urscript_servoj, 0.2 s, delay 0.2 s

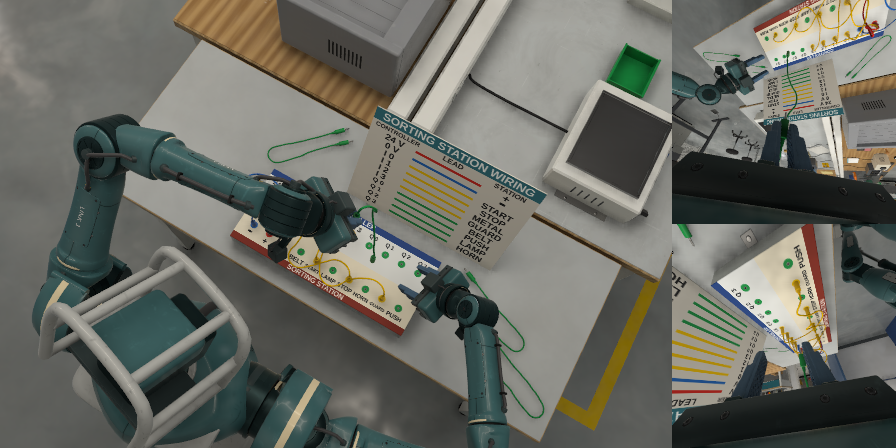R joints 82 81 -94 109 120 -55 -61, 420 -283 221, 17 62 -76, -96 27 0, 49. L joints 134 2 -86 84 110 -79 53, 385 -137 545, 42 -30 -86, 57 82 0, 10. Torso joints 474. Base. Camera 110 -253 1511, 25 13 -96, 49 -87 1
servoj([1.4278, 1.4207, -1.6362, 1.8989, 2.0949, -0.9542, -1.0620]) # right
rq_move(141) # right
servoj([2.3407, 0.0310, -1.4954, 1.4711, 1.9113, -1.3824, 0.9272]) # left
rq_move(231) # left
set_torso([0.474])
set_base([0.000, 0.000, 0.0000])

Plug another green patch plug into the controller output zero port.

servoj([1.4194, 1.3818, -1.6352, 1.9211, 2.0659, -0.9373, -1.0264]) # right
rq_move(178) # right
rq_move(255) # left
